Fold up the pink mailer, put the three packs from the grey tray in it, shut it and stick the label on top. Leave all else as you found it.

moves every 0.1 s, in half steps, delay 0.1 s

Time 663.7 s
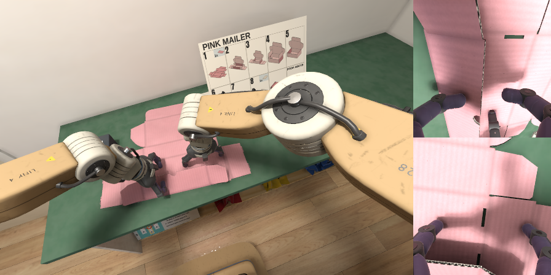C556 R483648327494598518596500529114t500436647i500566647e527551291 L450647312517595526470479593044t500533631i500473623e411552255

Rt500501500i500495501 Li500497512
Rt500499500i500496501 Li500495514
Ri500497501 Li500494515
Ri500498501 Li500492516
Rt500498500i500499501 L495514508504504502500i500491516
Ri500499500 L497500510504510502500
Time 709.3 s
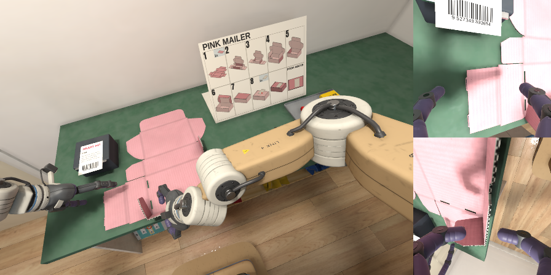C556 R457638281445582516531538413039t500472630i500527631e545566294 L402638295527590534587463531102t500559646i500440647e370546224

R499532506508500503500 L498520502t500496500i500512500
Lt500496500i500512499
R504498500 Lt500495500i500512494
L502496498t500493499i500512488
Lt500492498i500513485
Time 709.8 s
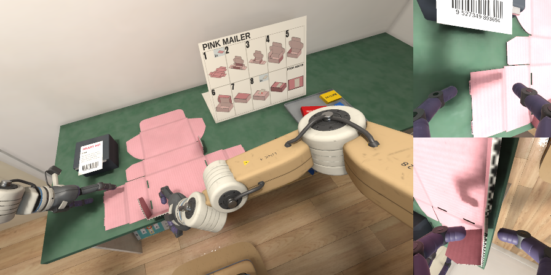C556 R456644283444580520530543415039t500472630i500527631e546570292 L401642295527590534587463531075t500551646i500459643e371549225

Lt500491495i500511489
L504496500t500492492i500505494
Lt500491490i500503499
Lt500489489i500503500
Lt500490492
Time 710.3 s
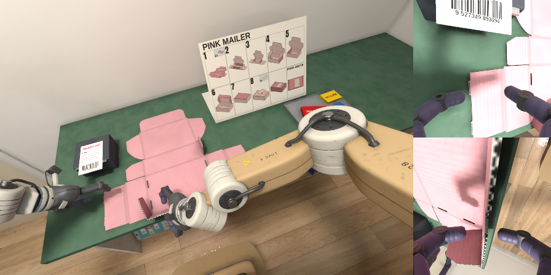C556 R456644283443580520530543415039t500472630i500527631e546570292 L402642295527590534587463531049t500536637i500471631e371549226

Lt500492495
Lt500500503i500507498
Rt500504500i500496500 Lt500506503i500501500
Rt500505500i500495500 L502508500t500501499
Ri500495500 L502524500
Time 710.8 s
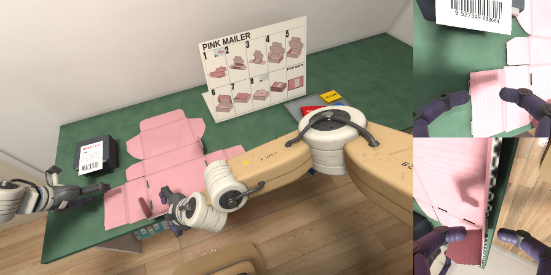C556 R456644283443580520530543415036t500473630i500526631e546570292 L402642295527590534587463531039t500532634i500476630e371549226

Rt500503500i500495500 L504532498
Rt500502500i500495500 L504532496t500497499i500499500
Rt500502500i500495500 L502520498t500497500
Rt500503500i500495500
Rt500504500i500495500
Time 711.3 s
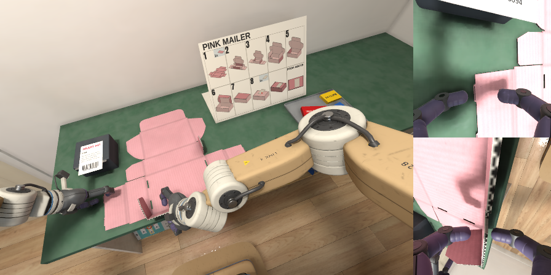C556 R456644283444580520530543415024t500478630i500519631e546570292 L402650295527590534587463531037t500527630i500474630e373553227

Rt500504500i500495500
Rt500504500i500495500
Rt500504500i500495500
Rt500504500i500495500
Rt500504500i500495500
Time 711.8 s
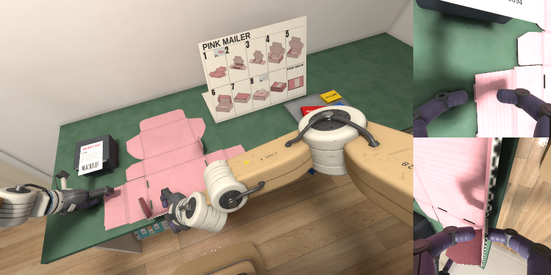C556 R456644283443580520530543415011t500484630i500512631e546570292 L402650295527590534587463531036t500527630i500474630e373553227

Rt500504500i500495500
Rt500504500i500495500
Rt500505500i500496500
Rt500505499
R502492498t500503497i500494496
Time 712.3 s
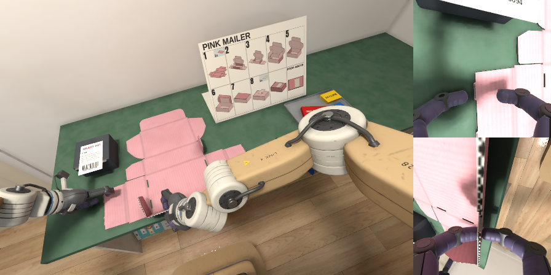C556 R456644283443580520530543415000t500490631i500506631e546570292 L402650295527590534587463531036t500527630i500474630e373553227

R502474498t500508493i500485489
R502462498t500513489i500477481
R502472498t500515489i500476480
Ri500476481
Rt500515490
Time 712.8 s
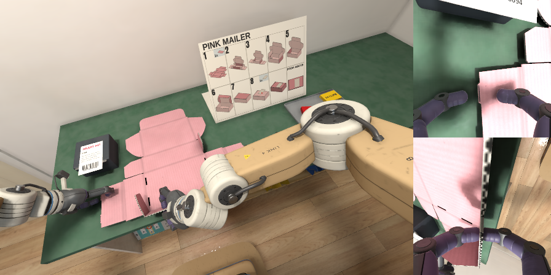C556 R456639283443580520530543415000t500491629i500505630e546568294 L402650295527590534587463531036t500527630i500474630e373553227

hold
Ri500476480
Le502514498
Le503530492
Le505536490
Le507536491
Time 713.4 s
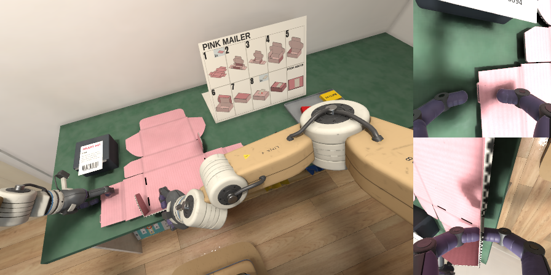C556 R456639283444580520530543415000t500491629i500505631e546568294 L402650295527590534587463531036t500527630i500474630e373556225

Le507534491
Le509534493
Le513538493
Le516538495
Le518536496
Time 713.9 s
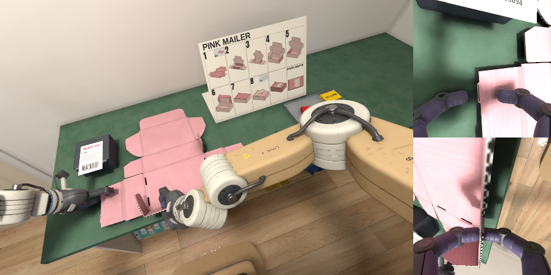C556 R456639283444580520530543415000t500491629i500505631e546568294 L401649295527590534587463531036t500527630i500474630e375566221

R504496498 Le520532500
R504490500 L506498499e512518505
R502484500 L510498501
R502486500 L521498506
L533498511
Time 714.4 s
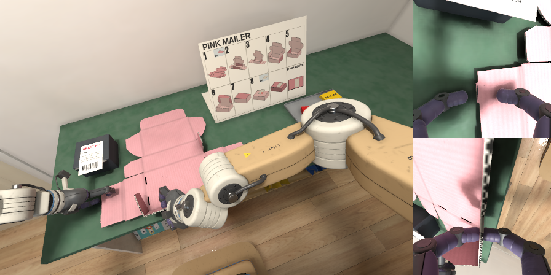C556 R456637283444580520530543415000t500491629i500505631e546567294 L402650296527590534587463531036t500527630i500474630e378572220

L539496511
R502500498 L537496509
R502512498 L523496506
R502524498 L510496501498500504500
R502528498 L508498499492500521500
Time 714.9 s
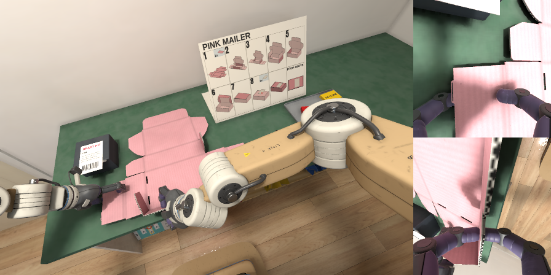C556 R456638283444580520530542415000t500491629i500505631e546568294 L410650298527590534587463531037t500526630i500473631e381573223

R502526498 L510496501485500537500
R504516500 L510494503482500548500
L508494501482500550500
L508494501482500550500
L508494501482500550500i500501500
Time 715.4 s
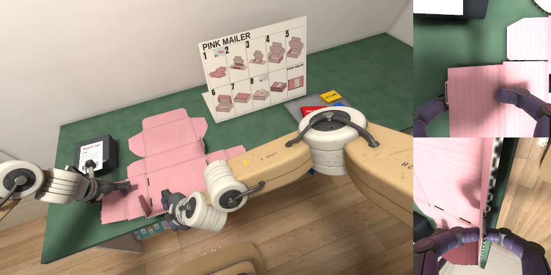C556 R456644283444580520530543415000t500491629i500505631e546571292 L411650299492597521594501533037t500527630i500473631e395569240

L508492501482500550500
L510490501482500550500
L510486501484500550500i500502499
L512484501484498548500t500501501e653486531
L508488497489498533500i500502499e613494512
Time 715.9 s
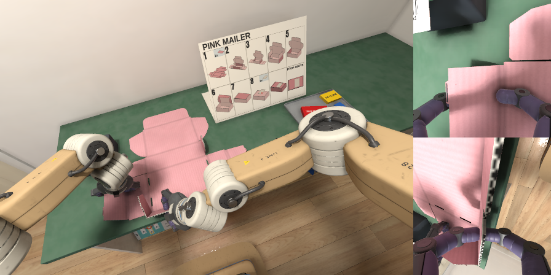C556 R456644283444580520530543415000t500491629i500505631e546571292 L412648300454589508586542530036t500526630i500473631e419566252

Le550498502
Lt500502501
Li500501499
Ri500475479 Lt500502501
hold
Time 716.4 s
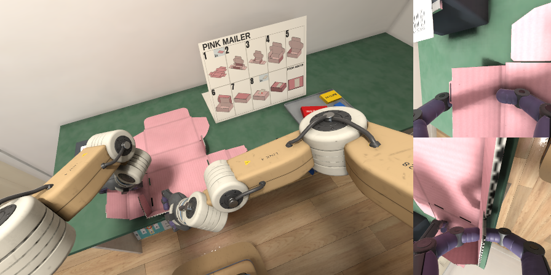C556 R456644283444580520530543415000t500491630i500505631e546571292 L413647300443582504579554529035t500526630i500474631e433564254

Lt500502501
Le498508496
Li500500499e490512495
Lt500503501e487516493
L500500496498502502500
L502500502498504504500i500500499
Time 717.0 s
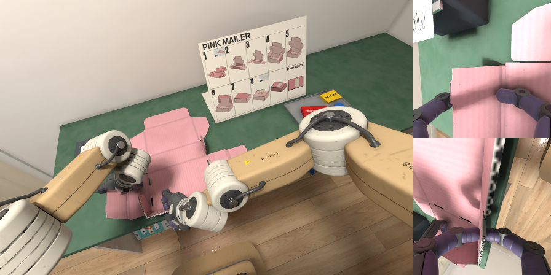C556 R456644283443580520530543415000t500491630i500505631e546571292 L413647300443582504579554529035t500526630i500474631e430567253

L505500508499506506500
L507500509499506508500
L503504508501504494500t500503501i500500499
L494510501511502467500
R500496496500498500500 L483512491517500446500t500504501
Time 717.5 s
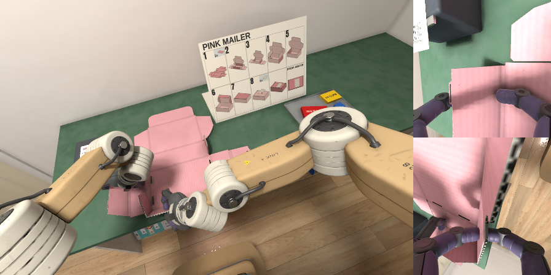C556 R456644283443580520530543415000t500491630i500505631e546571292 L414647303444582506581554525036t500526630i500474630e431566253

L479510486519498438500
L477506488521498436500t500501500
L473500488521500436500i500501500e379508422
L467492487519500440500t500499500e399498422
L458484484516500448500t500498500i500500501
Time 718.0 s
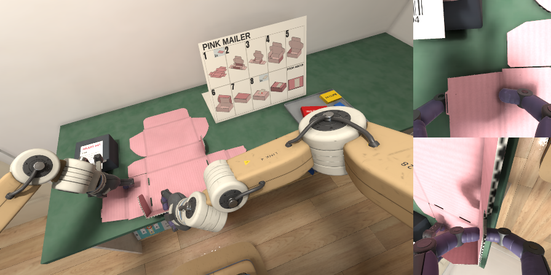C556 R456644283443580520530543415000t500491630i500505631e546571292 L410650302494597522595499530039t500530631i500474630e394572238

L461468487513500461500t500497500
L480442496510500475500
R504498500 L507438513505500486500e483462510
L536458543499500494500e517456553
L554480564496500498500
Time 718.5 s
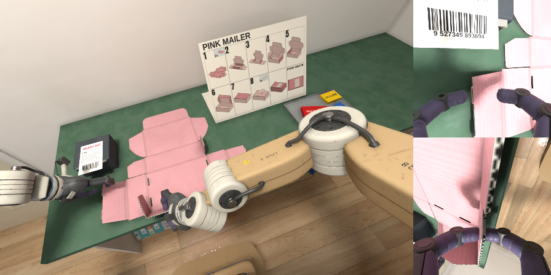C556 R456644283443580520530543415000t500491630i500504630e546570292 L404640301524592531590467528036t500527631i500474631e380568228

L559490573496500498500
L552494562
L527494530
hold
L502496496
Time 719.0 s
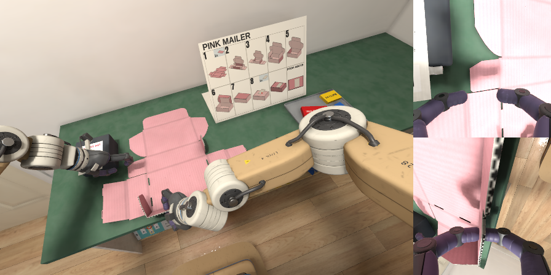C556 R456644283443580520530543415000t500491630i500504631e546570292 L416638317526592528589466529036t500527631i500474631e395561245

hold
hold
hold
hold
L504498496
hold
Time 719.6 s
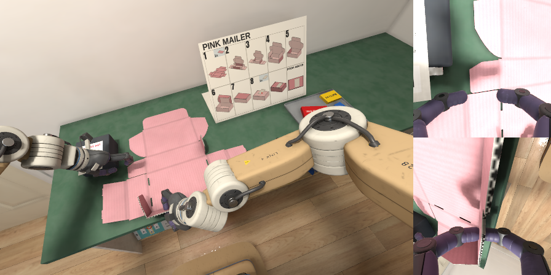C556 R456644283443580520530543415000t500491630i500504631e546571292 L416638317525592529590466529036t500527631i500474631e395561245

hold
R504480496 Lt500504500i500496500
R505462492 L502500496t500507501i500494501
R505456490 L502520496i500494501
R505458488e493478509 L502540496
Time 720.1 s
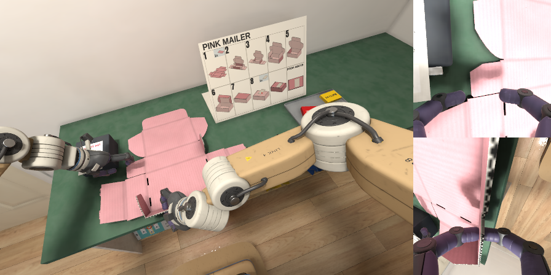C556 R457639282443580520530543415000t500491630i500504631e546569293 L416639317525592529589466529045t500531631i500470631e395561244

R503474492 L502544498t500501500
L502538498e530504518
R502496500 L502520498
Rt500515490i500476478
R502496498 L503496494
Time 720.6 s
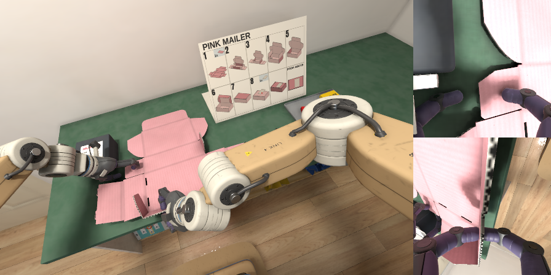C556 R457635281443580520530542415000t500491630i500504631e545566294 L416649317526592529590466529049t500533631i500468632e400564247

hold
hold
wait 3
L503496494
hold
hold
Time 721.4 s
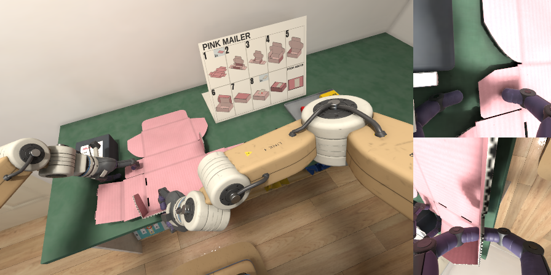C556 R457635281443580520530542415000t500490630i500504631e545566294 L416649317525592529590466529049t500533631i500468632e399564246

hold
L524496502500500498500
R502500500 L545496508500500496500
R502514500 L553494509502500496500e526492520
R504530500 L549494508e521490514
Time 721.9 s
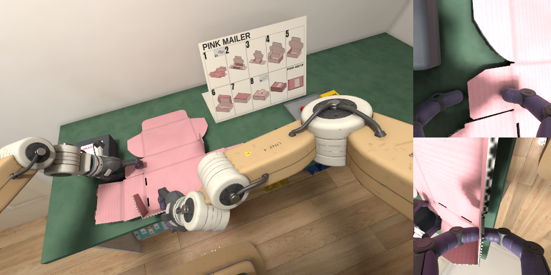C556 R457635281443580520530542415000t500490630i500504631e545566294 L421649318527592529589465529049t500533631i500468632e402564248

R502538498 L530496503e521494512
R502536500 L514494501500500502500e517494511
R502520498 L504494498498500504500e513490509
R502504498 L502494496498502504500
hold
